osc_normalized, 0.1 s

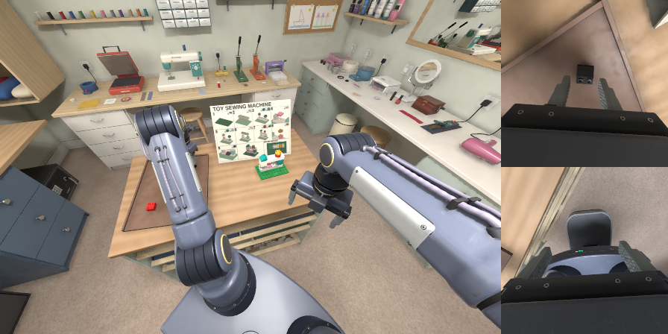R 307 29 262, 0 0 -100, 0 -100 0, 110. L 351 644 62, 0 -1 -100, 15 -99 0, 45. Base. Camera 36 47 691, 54 37 -75, 57 -82 0

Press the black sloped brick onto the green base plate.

[0.000, 0.000, 0.000, 0.000, 0.000, 0.000, -1.00, 0.002, 0.000, -0.044, 0.000, 0.000, 0.000, 0.18, 0.000, 0.000, 0.000]
